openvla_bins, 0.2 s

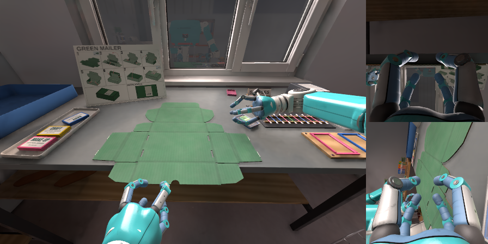R 192 -35 454, -96 18 19, 20 98 6, 35, tips 0 -24 123, 24 0 123, 0 24 123, -24 0 123. L -69 165 276, 8 -6 100, -74 67 10, 46, tips 0 30 123, 29 0 123, 0 -29 123, -29 0 123. Base. Head 0 35. Camera 1042, 0 -82 -57

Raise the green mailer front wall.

128 128 128 128 128 128 72 128 128 128 128 128 128 128 128 128 128 128 128 128 128 129 128 128 128 92 128 128 128 128 128 128 128 128 128 128 128 128 128 128 128 128 128
